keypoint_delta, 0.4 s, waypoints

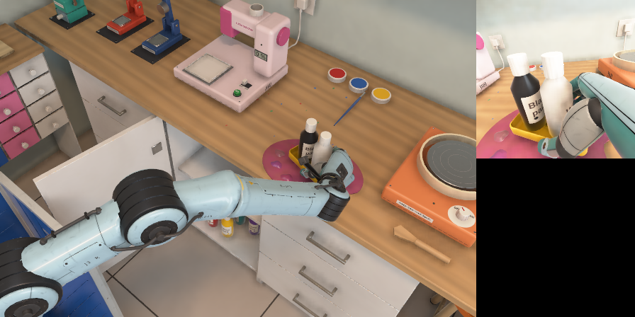R 224 969 816, -30 73 62, 79 -17 59, 65, tips 19 12 148, 25 91 149, 4 97 149, -15 96 144, -33 95 130. Camera 1365, 0 76 65, 100 0 0

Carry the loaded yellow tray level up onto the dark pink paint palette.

R499505500513497510489502492t501540492i500484497m501484497r501493499l499498500
